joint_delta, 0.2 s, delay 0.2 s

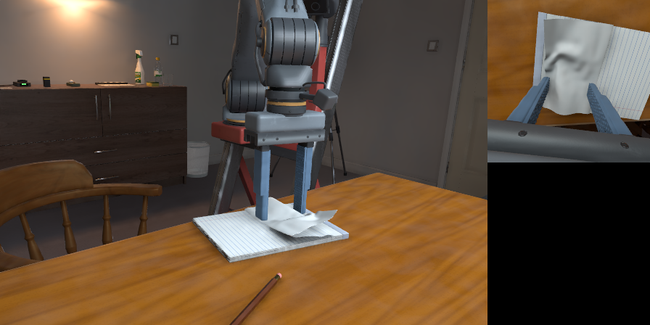R joints -55 37 84 0 58 -22, 476 551 21, 0 1 -100, 98 -22 0, 66. Torso joints 448. Camera 950 1007 264, -63 -74 -24, -77 64 3

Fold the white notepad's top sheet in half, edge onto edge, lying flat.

R497480489500531504562
